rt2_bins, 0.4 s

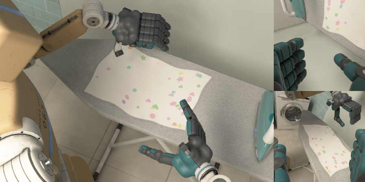R 460 -151 1095, -14 93 -34, 90 26 34, 156, tips 0 -96 181, 43 93 184, 14 93 184, -14 93 184, -43 93 184. L 578 213 1070, 79 -30 -53, -40 42 -82, 70, tips 0 49 181, 43 -46 183, 14 -46 183, -14 -46 183, -43 -46 183. Camera 113 -587 2240, 23 46 -86, 92 -38 5

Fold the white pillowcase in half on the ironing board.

0 128 128 128 128 128 128 0 128 128 128 128 128 128 128 128 128 128 128 128 128 128 128 102 106 93 140 185 102 141 128 128 128 128 128 128 128 128 128 128 128 128 128 128 128
